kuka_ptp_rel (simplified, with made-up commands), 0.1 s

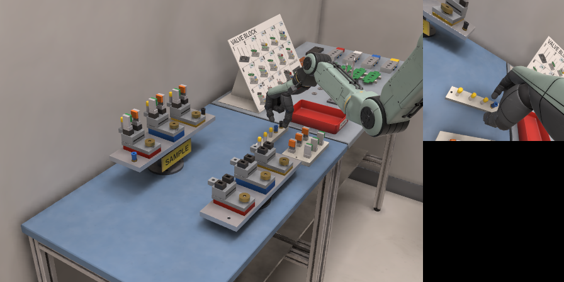R joints 51 26 72 15 -64 -25, 545 -472 947, -1 1 -100, 88 -47 -1, 22, tips 19 28 149, 20 85 150, 8 52 89, -13 49 80. Torso joints 805. Base. Camera 228 1074 1763, 29 -82 -50, -94 -34 0

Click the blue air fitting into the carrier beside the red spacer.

PTP_REL {A1 0.94, A2 2.89, A3 -5.55, A4 2.90, A5 0.93, A6 -5.46}
GRIP(22.0)
